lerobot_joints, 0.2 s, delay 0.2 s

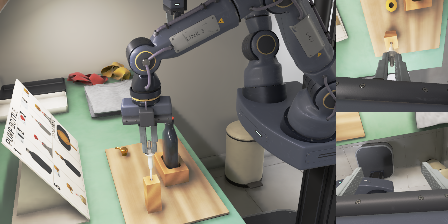R joints 5 1 16 98 -20 85 14, 373 -245 346, 0 0 -100, 0 -100 0, 110. L joints -12 39 -18 75 -9 67 82, 558 241 196, 0 0 -100, -99 17 0, 11. Torso joints 530. Base. Camera 661 960 633, -19 -88 -43, -97 22 -4
{"right_j1.pos": 5.1, "right_j2.pos": 1.5, "right_j3.pos": 16.0, "right_j4.pos": 98.2, "right_j5.pos": -20.2, "right_j6.pos": 84.7, "right_j7.pos": 13.7, "right_grip.pos": 100, "left_j1.pos": -11.9, "left_j2.pos": 39.2, "left_j3.pos": -18.0, "left_j4.pos": 74.7, "left_j5.pos": -9.3, "left_j6.pos": 67.1, "left_j7.pos": 81.6, "left_grip.pos": 10, "t1.pos": 530.0, "forward.pos": 0.0, "left.pos": 0.0, "turn_left.pos": 0.0}

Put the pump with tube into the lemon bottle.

{"right_j1.pos": 5.1, "right_j2.pos": 1.4, "right_j3.pos": 16.0, "right_j4.pos": 98.2, "right_j5.pos": -20.2, "right_j6.pos": 84.7, "right_j7.pos": 13.7, "right_grip.pos": 100, "left_j1.pos": -13.2, "left_j2.pos": 37.8, "left_j3.pos": -18.6, "left_j4.pos": 72.4, "left_j5.pos": -9.0, "left_j6.pos": 71.1, "left_j7.pos": 83.4, "left_grip.pos": 0, "t1.pos": 530.0, "forward.pos": 0.0, "left.pos": -0.1, "turn_left.pos": 0.0}
